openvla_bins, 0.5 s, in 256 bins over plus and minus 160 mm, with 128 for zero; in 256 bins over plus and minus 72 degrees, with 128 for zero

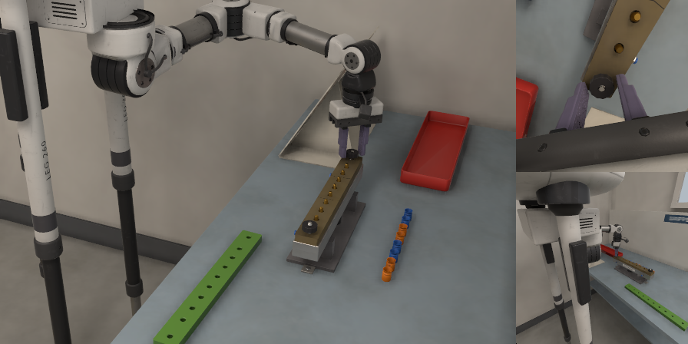R 216 -49 1527, -2 88 48, -96 12 -26, 36. Base. Camera 797, 3 -88 -47

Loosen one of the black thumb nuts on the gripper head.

128 129 128 127 165 149 85 128 128 128
